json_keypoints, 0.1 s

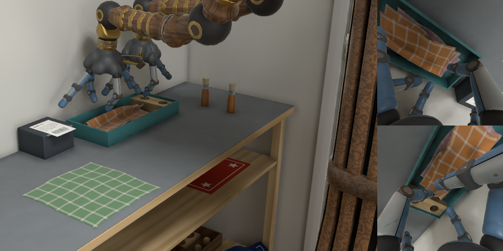R 816 -63 102, 13 -1 -99, 99 -4 13, 55, tips 0 -37 179, 146 0 158, 0 37 179, -143 0 161. L 787 125 104, 12 5 -99, -99 8 -11, 55, tips 0 38 179, 146 0 157, 0 -37 179, -146 0 158. Base. Camera -531 1216 700, 61 -70 -37, -75 -67 3
{"right": {"points": [801.3, -62.3, 221.5, 779.2, -61.6, 97.8, 853.4, -64.4, 107.1], "thumb": [0.0, -37.1, 178.6], "index": [145.8, 0.0, 157.8], "middle": [0.1, 37.3, 178.7], "ring": [-142.7, 0.0, 160.6]}, "left": {"points": [772.8, 119.6, 223.4, 749.7, 128.0, 100.0, 824.3, 122.2, 108.6], "thumb": [0.0, 37.5, 179.0], "index": [146.0, 0.0, 157.3], "middle": [-0.2, -37.5, 178.9], "ring": [-146.1, 0.0, 157.5]}, "base": [0.0, 0.0, 0.000]}

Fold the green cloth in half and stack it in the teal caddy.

{"right": {"points": [786.5, -46.2, 243.8, 764.0, -45.5, 120.2, 837.8, -48.3, 129.1], "thumb": [0.0, -37.6, 178.8], "index": [145.2, 0.0, 158.3], "middle": [0.2, 37.6, 178.7], "ring": [-147.5, 0.0, 155.9]}, "left": {"points": [758.2, 137.2, 243.7, 735.3, 145.2, 120.5, 808.2, 139.6, 128.6], "thumb": [0.0, 36.6, 179.1], "index": [145.7, 0.0, 157.3], "middle": [-0.2, -36.9, 178.9], "ring": [-145.7, 0.0, 157.8]}, "base": [-0.1, 0.2, 0.000]}
